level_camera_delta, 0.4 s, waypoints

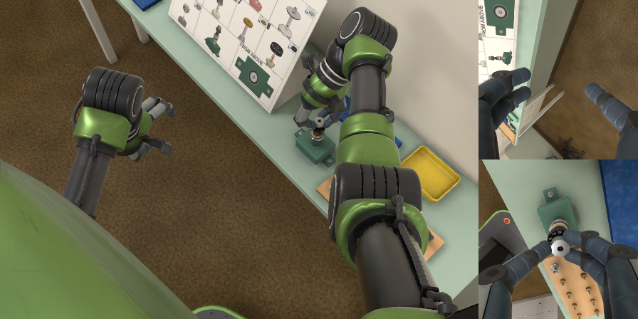R 114 865 512, 1 100 1, 90 -1 44, 11, tips 0 -15 144, 12 14 146, -12 13 145. L -213 821 482, 20 82 53, -48 56 -68, 60, tips 0 39 146, 12 -38 146, -12 -38 146. Base. Camera 1867, -5 89 44, 100 6 0

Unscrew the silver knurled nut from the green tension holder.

R499499500499556500510t500494500i500505500m500505500 L499500500499501501501t500501500i500499500m500499500 B500500500
